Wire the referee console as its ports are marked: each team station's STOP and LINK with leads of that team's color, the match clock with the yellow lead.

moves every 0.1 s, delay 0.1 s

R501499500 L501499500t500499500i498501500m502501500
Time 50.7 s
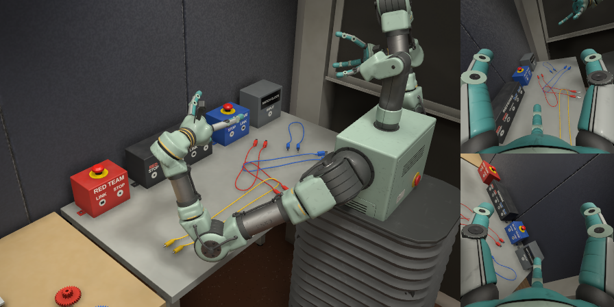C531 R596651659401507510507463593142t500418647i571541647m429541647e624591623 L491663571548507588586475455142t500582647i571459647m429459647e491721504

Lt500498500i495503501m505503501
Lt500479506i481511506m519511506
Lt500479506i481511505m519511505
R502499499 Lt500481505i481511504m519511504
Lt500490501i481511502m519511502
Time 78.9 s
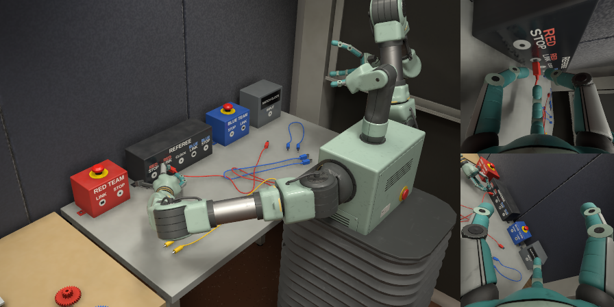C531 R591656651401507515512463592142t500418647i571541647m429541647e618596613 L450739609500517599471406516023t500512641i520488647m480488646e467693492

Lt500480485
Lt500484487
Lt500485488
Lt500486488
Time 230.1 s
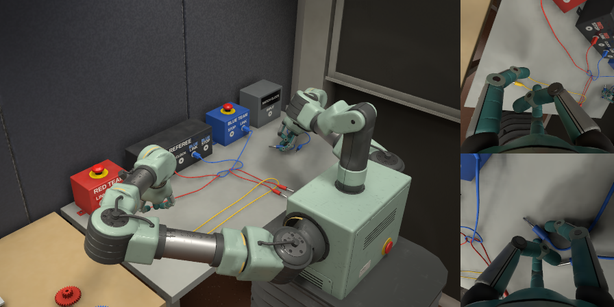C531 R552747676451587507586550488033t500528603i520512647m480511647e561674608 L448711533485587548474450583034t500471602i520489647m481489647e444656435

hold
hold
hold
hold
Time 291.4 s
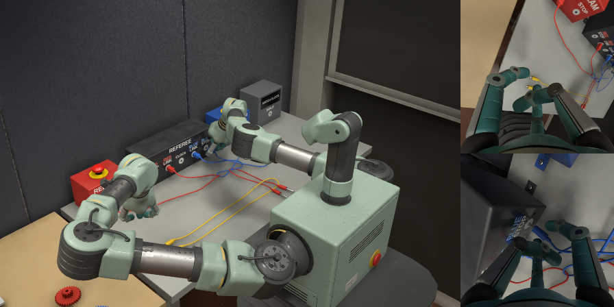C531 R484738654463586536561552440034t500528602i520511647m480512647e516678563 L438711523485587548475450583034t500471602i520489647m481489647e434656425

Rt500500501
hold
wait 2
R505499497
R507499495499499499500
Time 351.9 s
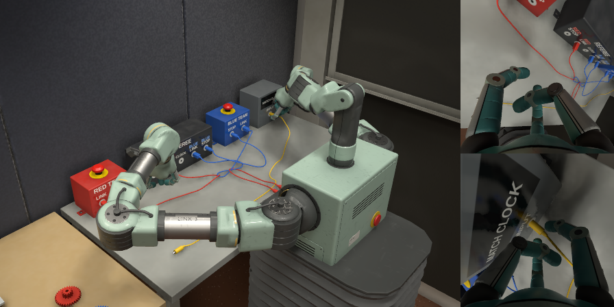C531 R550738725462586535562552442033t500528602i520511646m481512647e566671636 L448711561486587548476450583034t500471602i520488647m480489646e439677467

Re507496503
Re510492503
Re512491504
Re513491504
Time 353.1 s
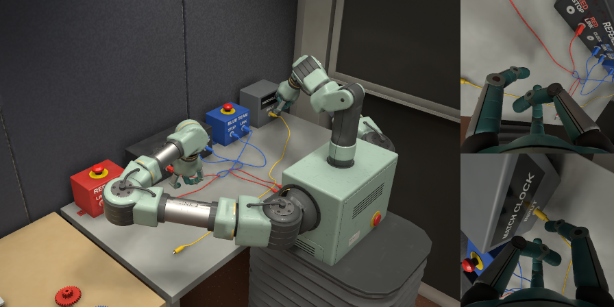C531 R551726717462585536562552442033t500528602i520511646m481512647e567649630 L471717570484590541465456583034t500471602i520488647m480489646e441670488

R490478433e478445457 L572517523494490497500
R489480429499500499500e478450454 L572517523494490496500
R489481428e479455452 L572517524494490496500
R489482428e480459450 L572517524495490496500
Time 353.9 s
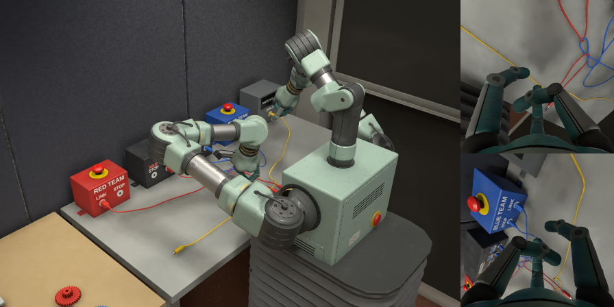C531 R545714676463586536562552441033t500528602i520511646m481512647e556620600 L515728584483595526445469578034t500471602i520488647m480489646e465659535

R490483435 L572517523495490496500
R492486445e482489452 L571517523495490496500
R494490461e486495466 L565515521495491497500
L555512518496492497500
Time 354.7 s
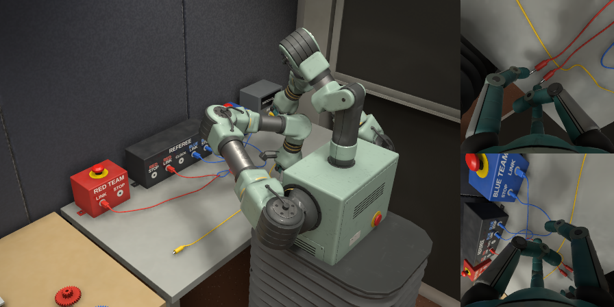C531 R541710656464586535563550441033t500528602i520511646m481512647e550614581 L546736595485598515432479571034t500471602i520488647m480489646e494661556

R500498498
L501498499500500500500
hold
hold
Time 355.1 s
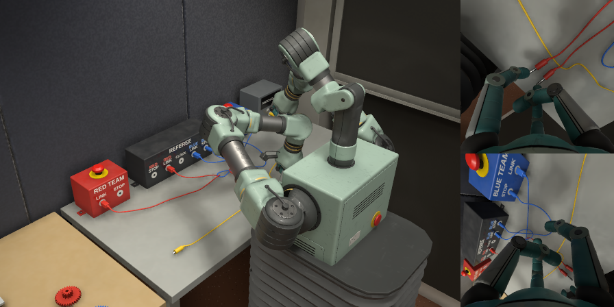C531 R541710655464586535563550441033t500528602i520511646m481512647e550614581 L546736595485598515432479571034t500471602i520488647m480489646e494661556

hold
hold
hold
hold
hold
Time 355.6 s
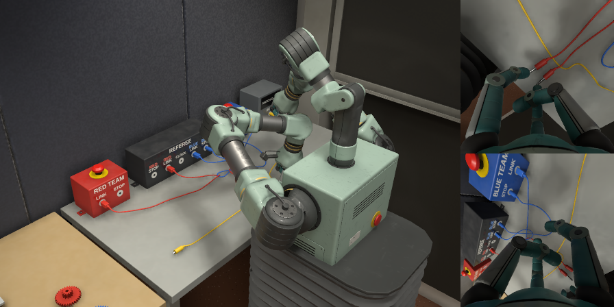C531 R541710655464586535563550441033t500528602i520511646m481512647e550614581 L546736595485598515432479571034t500471602i520488647m480489646e494661556

hold
L497504501500499500500
L494509504500498500500
L490517507500496500500
L487522510500496499500
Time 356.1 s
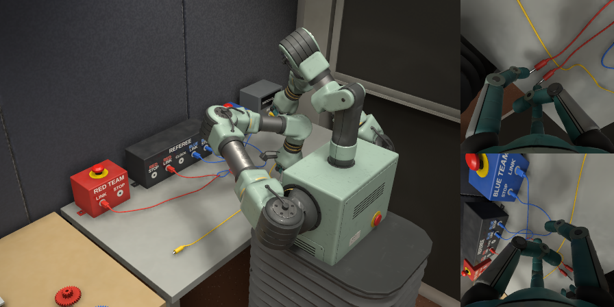C531 R541710655464586535563550441033t500528602i520511646m481512647e550614581 L545737596485598515432479570034t500471602i520488647m480489646e493663557

L487522510500496500500
L490520508
L493516505
L496514503
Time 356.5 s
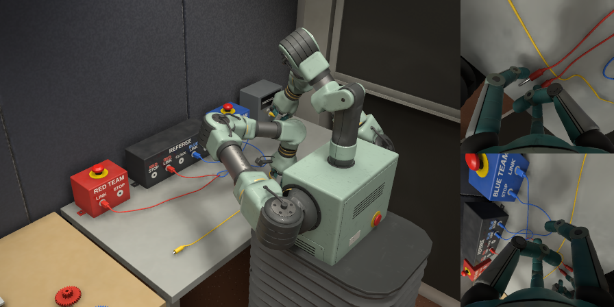C531 R541710655464586535563550441033t500528602i520511646m481512647e550614581 L542744599485598514429479567034t500471602i520488647m480489646e492669557

L497511502e496515500
L498508501e496515500
Le497511500
L499501499
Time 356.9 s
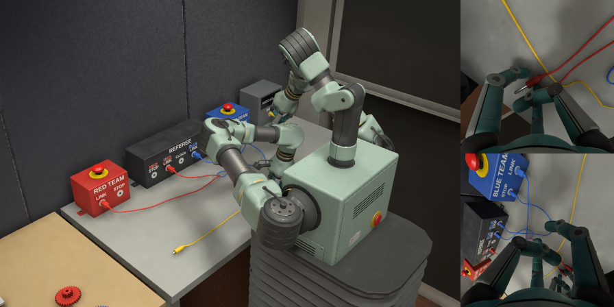C531 R541710655464586535563550441033t500528602i520511646m481512647e550614581 L541748600485598514429479567034t500471602i520489646m480489646e491672557

hold
Lm500499501
Li500500501
hold
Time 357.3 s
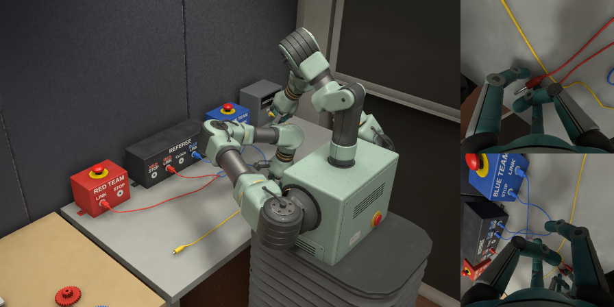C531 R541710655464586535563550441033t500528602i520511646m481512647e550614581 L541748600485598514429479567034t500471602i520488646m480489646e491673557

Li501500501m500498501
hold
hold
hold
hold
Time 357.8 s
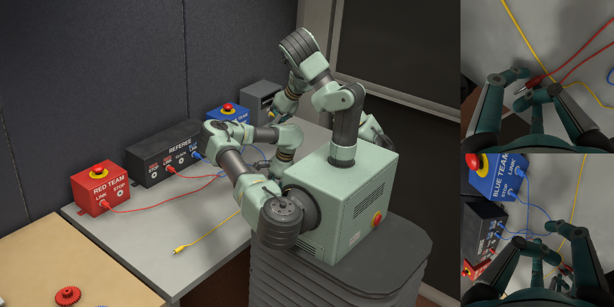C531 R541710655464586535563550441033t500528602i520511646m481512647e550614581 L541748600485598514429479567034t500471602i520488647m480489647e491673557

Li494504500m506504500
Li492505501m508505501
Li493504501m507504501
Li499501502m501500502
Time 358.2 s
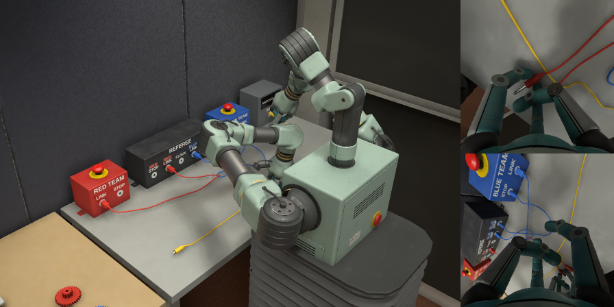C531 R541710655464586535563550441033t500528602i520511646m481512647e550614581 L541748600485598514429479567024t500471602i514493648m486493648e491673557

Li504498502m496497502
Li506497503m494497503
Li507497503m493497503
hold
hold
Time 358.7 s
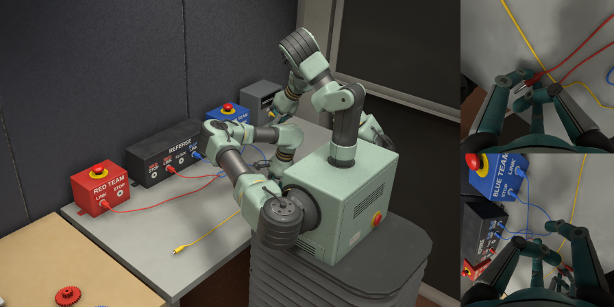C531 R541710655464586535563550441033t500528602i520511646m481512647e550614581 L541748600485598514429479567025t500471602i514492649m486492648e491672557

hold
Li492504498m508504498
Li483509490m517509490
Li483508491m517508491
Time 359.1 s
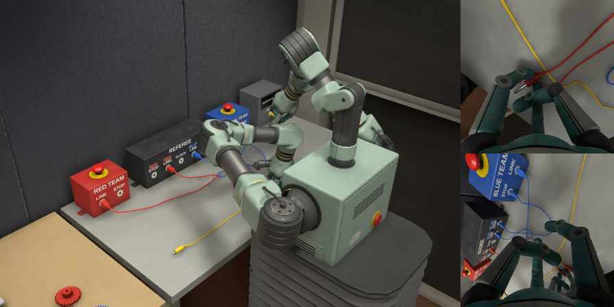C531 R541710655464586535563550441033t500528602i520511646m481512647e550614581 L541748600485598514429479567021t500471602i512495648m488495648e491673557

Li486504492m514504492
Li487500494m513500494
Lm513500495
Lt500501499i487500495
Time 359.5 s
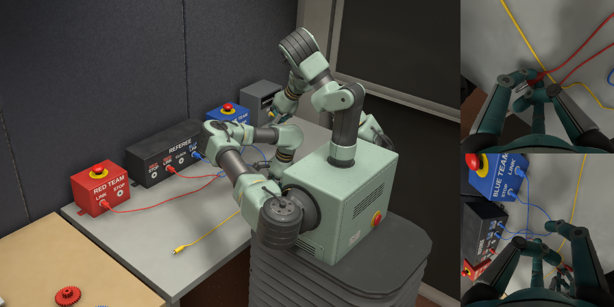C531 R541710655464586535563550441033t500528602i520511646m481512647e550614581 L540748600485598514429479567020t500471602i512498646m488498646e491673557

hold
hold
hold
hold
hold
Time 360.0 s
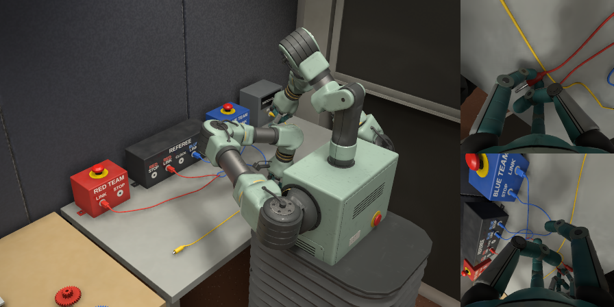C531 R541710655464586535563550441033t500528602i520511646m481512647e550614581 L541748600485598514429479567019t500472601i512497647m488497647e491673557

hold
hold
L500493499
L498485500
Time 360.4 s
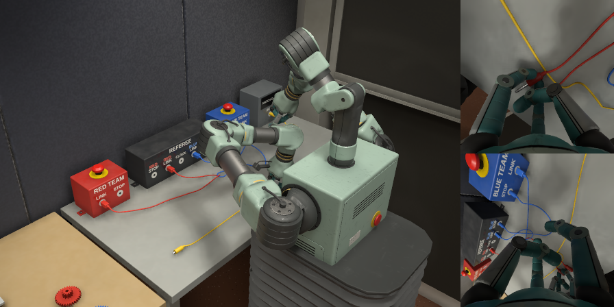C531 R541710655464586535563550441033t500528602i520511646m481512647e550614581 L541748600485598514429479567019t500472601i512497647m488497647e491673557

L495472503501501500500
L489461505501503500500
L480451510502508501500
L470445513502512501500
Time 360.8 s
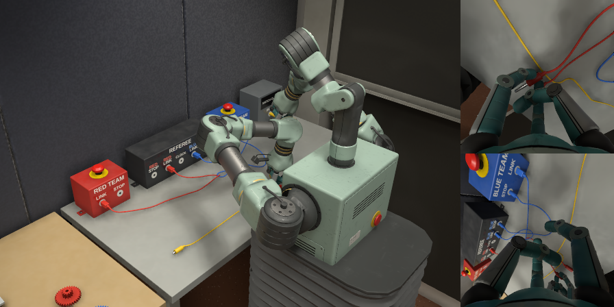C531 R541710655464586535563550441033t500528602i520511646m481512647e550614581 L538739602485598515431479569019t500472601i512497647m488497647e489666555

L459443515502516502500
L450445515502517502500
L442449513502517502500
L436454511502516501500
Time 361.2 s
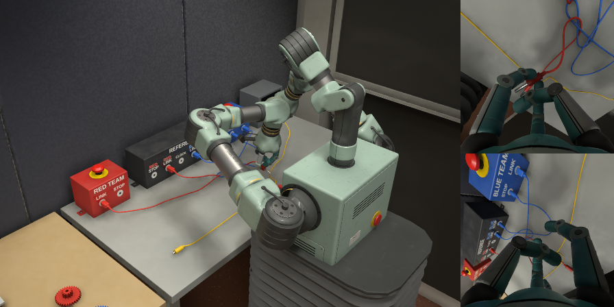C531 R541710655464586535563550441033t500528602i520511646m481512647e550614581 L524722607486597520444476579019t500472601i512497647m488497647e480660549

L432458510502516501500
L430460508502516501500
L432463503502515501500
L436466496502514501500
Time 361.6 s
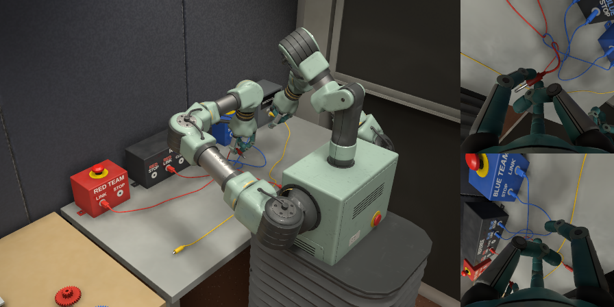C531 R541710655464586535563550441033t500528602i520511646m481512647e550614581 L504710610489597524458474587019t500472601i512497647m488497647e469660539

L443471486502512501500
L450475478502510501500
L455479472502509501500
L458481468501508501500
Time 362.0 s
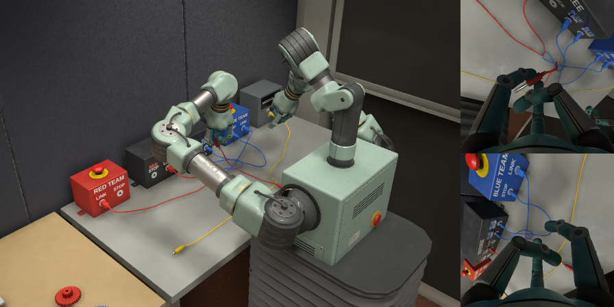C531 R541710655464586535563550441033t500528602i520511646m481512647e550614581 L487702606492596527469472591019t500472601i512497647m488496647e460660529

L459482466501508501500
L460482466501507501500
L460482465501507500500
L460482465501507500500
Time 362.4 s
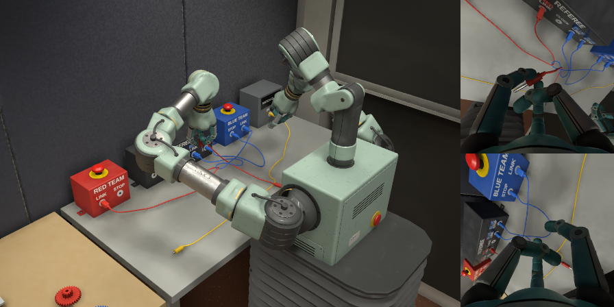C531 R541710655464586535563550441033t500528602i520511646m481512647e550614581 L475697596493596529476470593019t500472601i512497647m488496647e452660517

L460481465501508500500
L460482465501508501500
L461482464501508501500
L462484464500507501500
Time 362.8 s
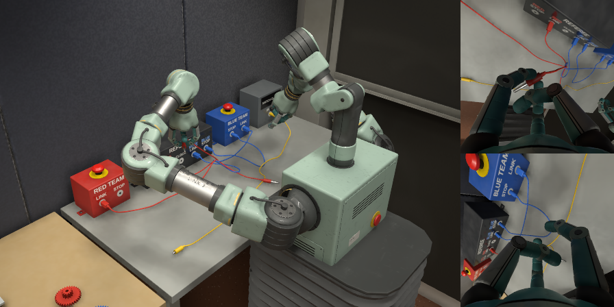C531 R541710655464586535563550441033t500528602i520511646m481512647e550614581 L462692585495595531484469594020t500472601i512497647m488496647e446661504

L466486465500506500500
L470488468500505500500
L474489469
L476490470501503500500
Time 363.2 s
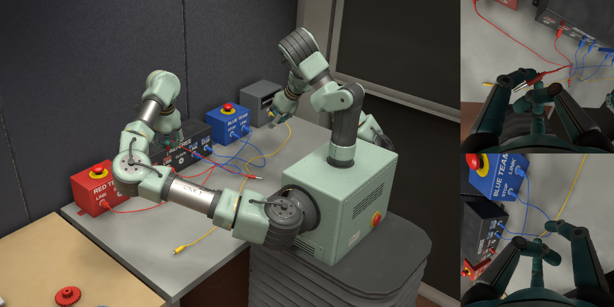C531 R541709655464586535563550441033t500528602i520511646m481512647e550614581 L452688575497595531490469594019t500472601i512497647m488496647e443661494

L477491469
L478492469501503500500
L478492469
L478492469500503500500
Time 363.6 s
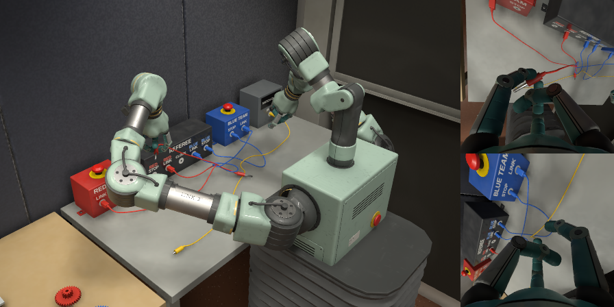C531 R541709655464586535563550441033t500528602i520511646m481512647e550614581 L445686566498595532492468594019t500472601i512497647m488496647e442662485

L478492469500502500500
L478491469500502500500
L478491469501502500500
L478491469501502500500
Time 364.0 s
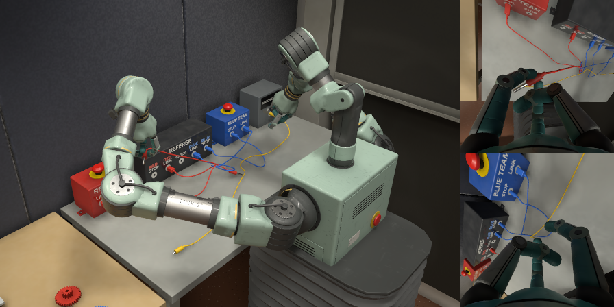C531 R541709655464586535563550441033t500528602i520511646m481512647e550614581 L438684557499595532494468594019t500472601i512497647m488496647e441663477

L478492469501503501500
L478492469
L478492469500503501500
L478491469500503500500
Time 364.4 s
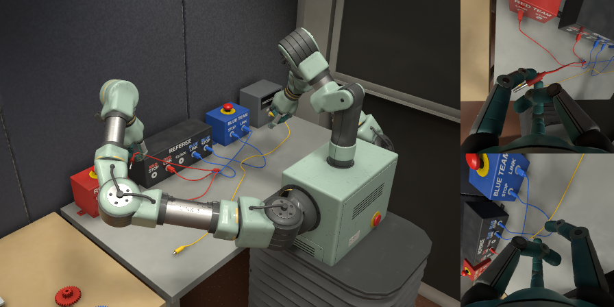C531 R541709655464586535563550441033t500528602i520511646m481512647e550614581 L431682547499594534497466594019t500472601i512497647m488496647e441664469

L478491469
L478492469501502500500
L478492470501502500500
L479492470501503500500
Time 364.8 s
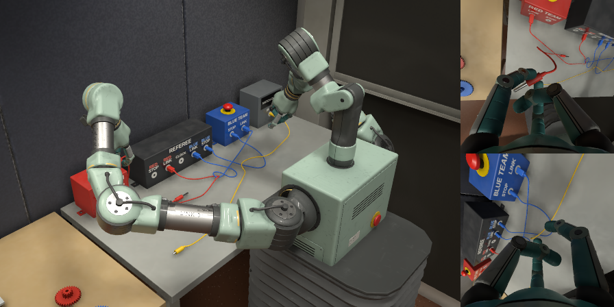C531 R541709655464586535563550441033t500528602i520511646m481512647e550614581 L423680538500594534499466594019t500472601i512497647m488496647e442664463

L482493474
L486494479
L492495487
hold
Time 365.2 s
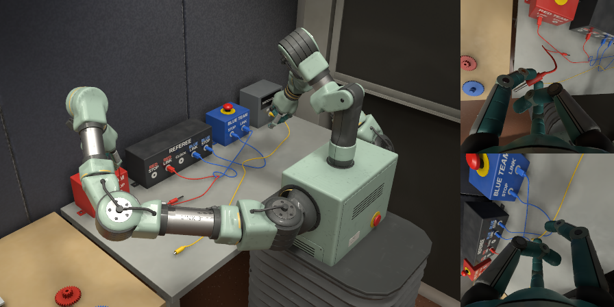C531 R541709655464586535563550441033t500528602i520511646m481512647e550614581 L418678531501594535501465594019t500472601i512497647m488496647e442664459

hold
L501498499
hold
hold
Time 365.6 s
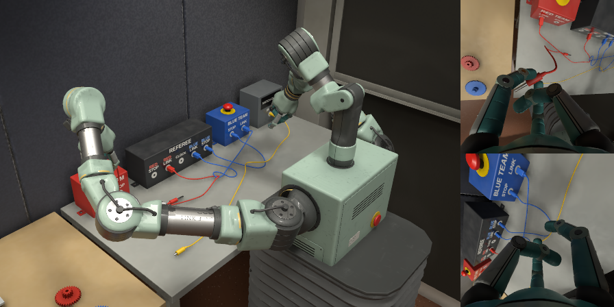C531 R541709655464586535563550441033t500528602i520511646m481512647e550614581 L418678530501594535501465594019t500472601i512497647m488496647e442664459

hold
hold
L503498501
hold
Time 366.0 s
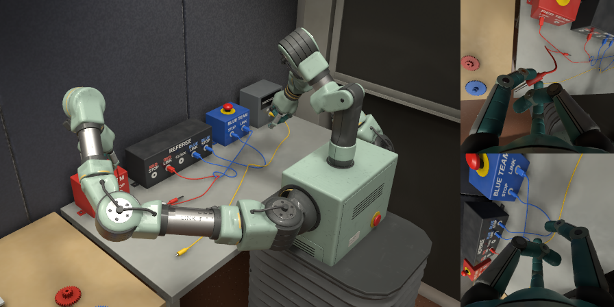C531 R541709655464586535563550441033t500528602i520511646m481512647e550614581 L418678530501594535501465594019t500472601i512497647m488496647e442664459

hold
hold
hold
L502498500
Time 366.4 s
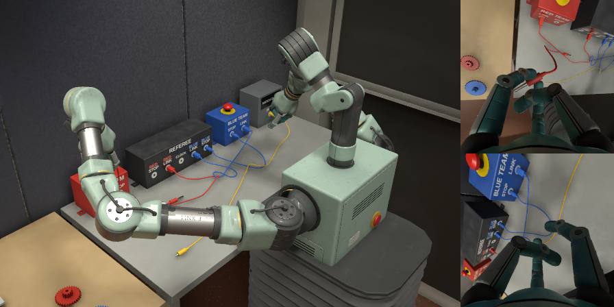C531 R541709655464586535563550441033t500528602i520511646m481512647e550614581 L418678530501594535501465594019t500472601i512497647m488496647e442664459

hold
hold
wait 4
L510492504502499501500
L519484509504497501500
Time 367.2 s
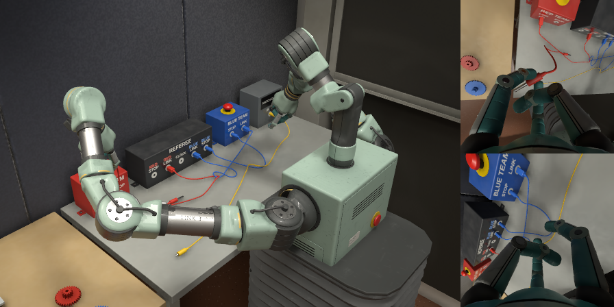C531 R541709655464586535563550441033t500528602i520511646m481512647e550614581 L418678531501594535501465594019t500472601i512497647m488496647e442664459

L532473516508494501500
L543464521510491501500
L551458525512490501500
L554456527513489501500
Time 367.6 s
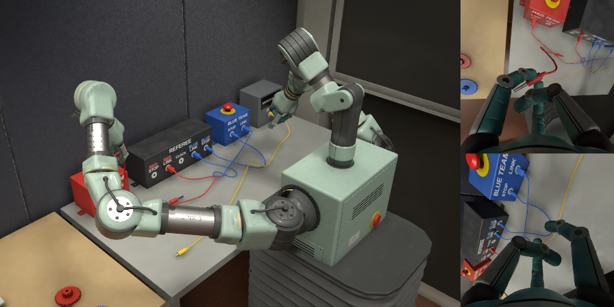C531 R541709655464586535563550441033t500528602i520511646m481512647e550614581 L427670535498591542496458591019t500472601i512497647m488496647e443660459

L556457526514489501500
L557460523514489501500
R501499500 L556467515511489501500
L555475507508490501500
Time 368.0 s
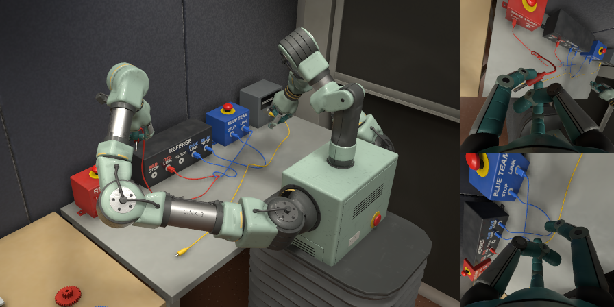C531 R541709655464586535563550441033t500528602i520511646m481512647e550614581 L443658544491584553486446583019t500472601i512497647m488496647e445654460

L554483498505490501500
L553489493504490501500
L553492489503490501500
L554494487502490501500
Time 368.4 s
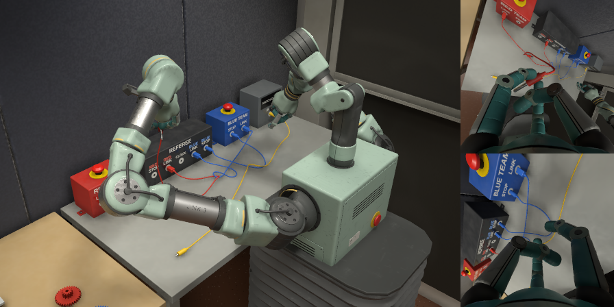C531 R541709655464586535563550441033t500528602i520511646m481512647e550614581 L458652544483581557478441578019t500472601i512497647m488496647e448646459

L554495487502491500500
L553496487502491500500
L547496489502492500500
L538497491501494500500
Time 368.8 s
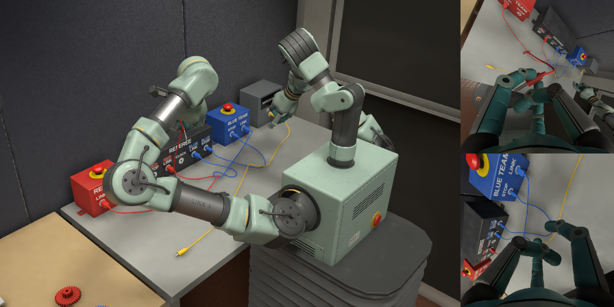C531 R541709655464586535563550441033t500528602i520511646m481512647e550614581 L474651540477579557471439574019t500472601i512497647m488496647e452637457

L524497494500496500500
L513498496500498500500
hold
L503499499
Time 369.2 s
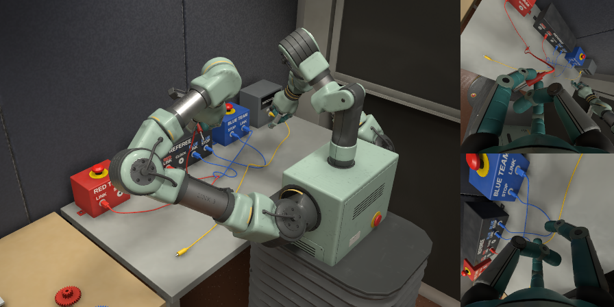C531 R541709655464586535563550441033t500528602i520511646m481512647e550614581 L481651538474579556468438572019t500472601i512497647m488496647e455633457

hold
hold
L502498500
hold
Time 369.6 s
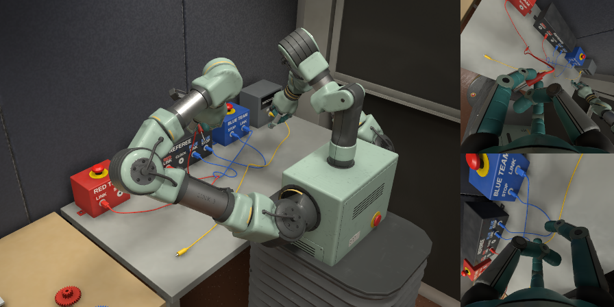C531 R541709655464586535563550441033t500528602i520511646m481512647e550614581 L482651538474579556467438572019t500472601i512497647m488496647e455633457

hold
hold
hold
hold
